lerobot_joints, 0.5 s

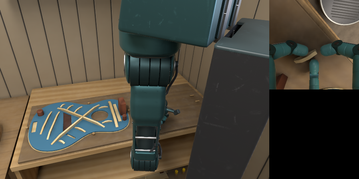R joints 59 -1 123 -32 -95 -137, 191 -292 16, 0 0 -100, 39 92 0, 25, tips 0 -21 136, 18 11 136, -18 10 136. Torso joints 696. Base. Camera -124 366 665, 47 -71 -52, -83 -56 0
{"j1.pos": 58.7, "j2.pos": -1.4, "j3.pos": 123.5, "j4.pos": -31.6, "j5.pos": -95.2, "j6.pos": -136.7, "grip.pos": 17, "thumb_x.pos": 0.0, "thumb_y.pos": -20.8, "thumb_z.pos": 136.3, "index_x.pos": 18.4, "index_y.pos": 10.6, "index_z.pos": 136.4, "middle_x.pos": -17.8, "middle_y.pos": 10.3, "middle_z.pos": 136.4, "t1.pos": 695.7, "forward.pos": 0.0, "left.pos": 0.0, "turn_left.pos": 0.0}

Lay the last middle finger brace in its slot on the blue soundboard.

{"j1.pos": 58.7, "j2.pos": -1.4, "j3.pos": 123.5, "j4.pos": -31.6, "j5.pos": -95.2, "j6.pos": -136.7, "grip.pos": 5, "thumb_x.pos": 0.0, "thumb_y.pos": -11.9, "thumb_z.pos": 136.3, "index_x.pos": 10.6, "index_y.pos": 5.4, "index_z.pos": 136.5, "middle_x.pos": -9.8, "middle_y.pos": 5.0, "middle_z.pos": 136.5, "t1.pos": 695.7, "forward.pos": 0.0, "left.pos": 0.0, "turn_left.pos": 0.0}
